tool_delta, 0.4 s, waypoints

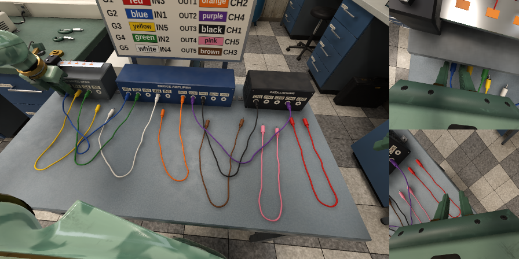R 428 319 185, 18 94 29, 85 0 -53, 23. L -484 420 493, 2 95 30, 100 0 -9, 23. Base. Head 19 53. Camera 473, 0 80 60, 100 0 0

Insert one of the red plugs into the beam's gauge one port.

R500500500500500501500 L500499493500500500499 B500500500
